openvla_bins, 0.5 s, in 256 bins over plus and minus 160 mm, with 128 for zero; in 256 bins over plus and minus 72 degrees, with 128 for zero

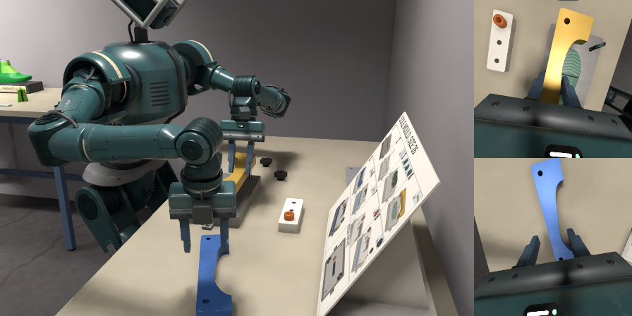R -57 155 779, 1 87 49, 100 -2 3, 55. L 7 27 1098, -7 100 -3, -97 -7 22, 32. Base. Camera 484, -2 -95 -33

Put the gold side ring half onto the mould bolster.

128 128 128 128 128 128 126 128 136 131 129 128 128 0 128 128 128
